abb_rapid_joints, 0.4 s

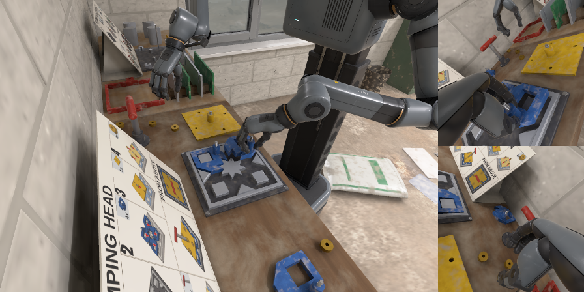R joints 43 88 -69 126 41 -39 58, 532 -252 914, 0 0 -100, 97 26 0, 44, tips 17 17 123, 26 77 124, 6 77 124, -15 77 121. L joints 5 38 -35 125 39 -57 -3, 463 64 850, 6 -13 -99, -60 79 -13, 12, tips 16 -32 123, 25 -63 125, 6 -60 125, -13 -55 121. Torso joints 677. Camera 906 402 1324, -51 -55 -66, -75 66 2
T_ROB_R: MoveAbsJ [42.9,88.2,-69.1,126.2,40.7,-39.4,58.4], vmax, fine, tool0;
T_ROB_R: g_MoveTo 43.6;
T_ROB_R: Set_thumb [17.0,16.7,123.5];
T_ROB_R: Set_index [26.3,76.9,124.4];
T_ROB_R: Set_middle [5.6,76.8,124.4];
T_ROB_R: Set_ring [-15.3,77.5,121.2];
T_ROB_L: MoveAbsJ [5.4,38.4,-35.3,124.6,39.0,-57.4,-3.4], vmax, fine, tool0;
T_ROB_L: g_MoveTo 12.5;
T_ROB_L: Set_thumb [16.5,-32.1,122.6];
T_ROB_L: Set_index [24.9,-62.5,124.6];
T_ROB_L: Set_middle [5.6,-59.7,124.8];
T_ROB_L: Set_ring [-13.3,-55.1,121.1];
Set_torso [676.5];

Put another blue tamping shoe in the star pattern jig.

T_ROB_R: MoveAbsJ [42.8,88.3,-69.1,126.3,40.6,-39.4,58.4], vmax, fine, tool0;
T_ROB_R: g_MoveTo 43.8;
T_ROB_R: Set_thumb [17.1,16.4,123.5];
T_ROB_R: Set_index [26.0,77.0,124.4];
T_ROB_R: Set_middle [5.6,76.9,124.2];
T_ROB_R: Set_ring [-15.8,77.2,121.2];
T_ROB_L: MoveAbsJ [5.0,38.1,-35.9,123.5,38.5,-56.3,-4.0], vmax, fine, tool0;
T_ROB_L: g_MoveTo 0.0;
T_ROB_L: Set_thumb [20.5,-54.1,114.6];
T_ROB_L: Set_index [23.9,-47.2,119.1];
T_ROB_L: Set_middle [5.6,-50.2,120.4];
T_ROB_L: Set_ring [-13.8,-55.8,121.1];
